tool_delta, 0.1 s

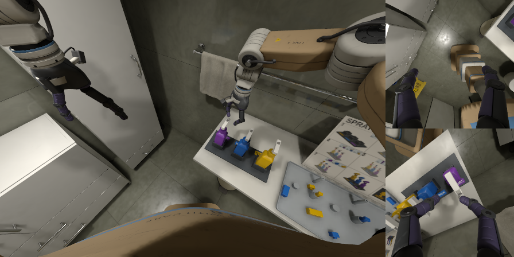R 185 447 400, 0 100 0, -37 0 93, 39, tips 0 -28 146, 0 28 147. L -267 261 242, 0 100 0, 100 0 3, 126, tips 0 75 146, 0 -74 147. Base. Camera 687, 0 79 61, 100 0 0

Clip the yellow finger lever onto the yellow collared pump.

R445485501500500484493t500504500i500495500 L501501500500500500500 B500500500
